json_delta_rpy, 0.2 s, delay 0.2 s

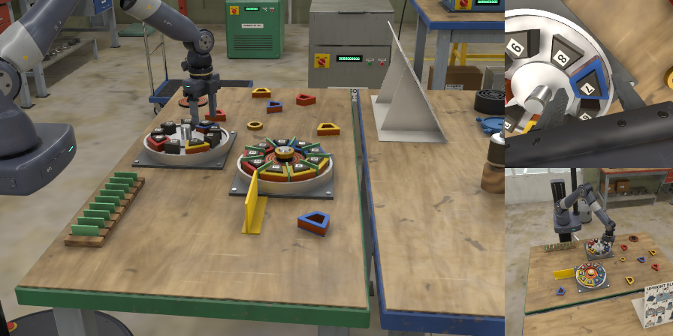R 470 357 77, 1 0 -100, 50 86 0, 66. Base. Camera 803 -1153 641, -12 89 -43, 99 12 -3

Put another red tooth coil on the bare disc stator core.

{"arm": {"position": {"x": -1.0, "y": 50.0, "z": -4.1}, "rotation": {"roll": 0.0, "pitch": 0.0, "yaw": 8.9}}}
